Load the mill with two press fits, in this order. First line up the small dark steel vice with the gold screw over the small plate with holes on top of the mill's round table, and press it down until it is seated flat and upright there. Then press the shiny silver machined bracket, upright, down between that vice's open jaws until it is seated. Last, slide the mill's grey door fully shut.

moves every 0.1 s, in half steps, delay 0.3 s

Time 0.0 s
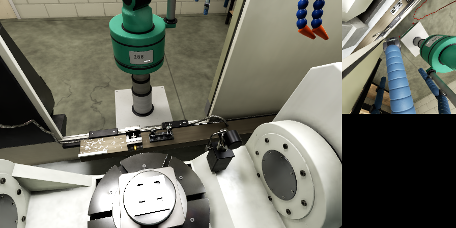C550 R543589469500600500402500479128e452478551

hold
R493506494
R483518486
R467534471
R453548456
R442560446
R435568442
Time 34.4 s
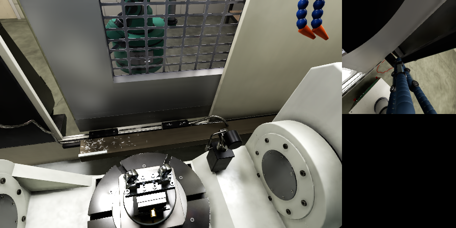C550 R414649444440570461430430484010e458495548

R438498494
R461498496
R475498498
R483500497
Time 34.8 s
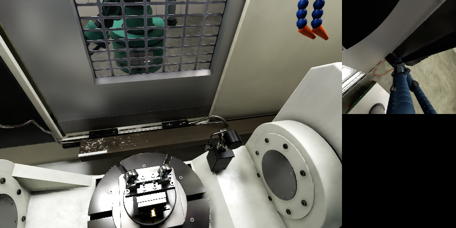C550 R396649440439569461430430484011e457497545

hold
R491500495
hold
hold
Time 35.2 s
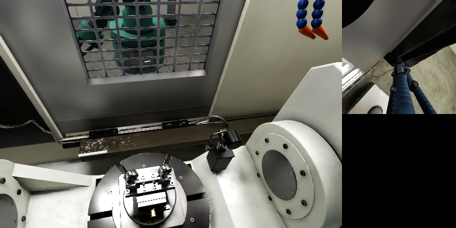C550 R392649441438569462431429485010e457498545

R506496499
R523488507500500500518
R542474524
R554460541500500500540
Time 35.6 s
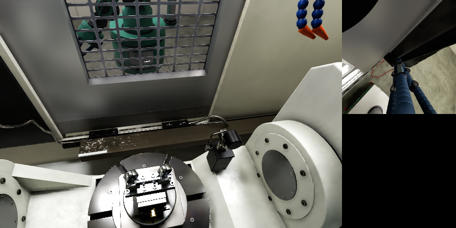C550 R392649440438569462431429485011e457498545

R549450552500500500540
R537446556500500500540
R524454546500500500540
R514470531
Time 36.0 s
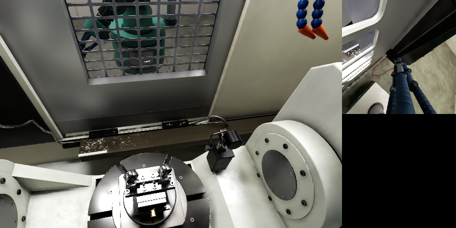C550 R402641448438568461431429485020e459493558

R507488515
R503496505
hold
hold
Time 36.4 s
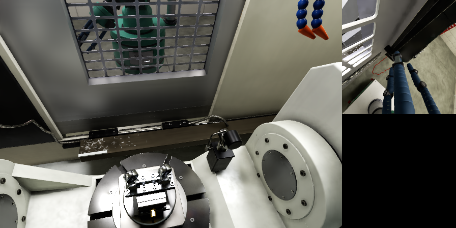C550 R406634455438568461431429485052e460491571

hold
hold
hold
hold
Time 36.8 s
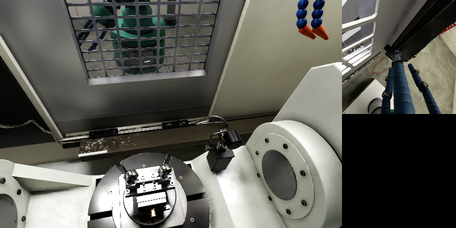C550 R406634455438568461431429485060e460491570

hold
hold
hold
hold
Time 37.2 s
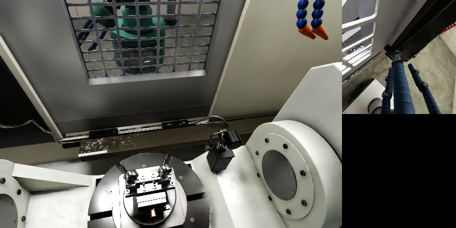C550 R406634455438568461431429485060e460491570

hold
hold
hold
hold
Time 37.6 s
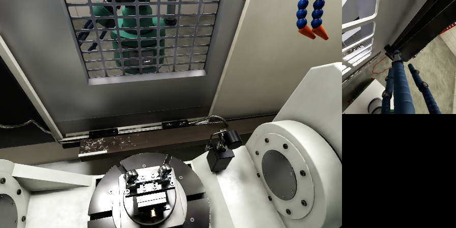C550 R406634455438568461431429485060e460491570

done
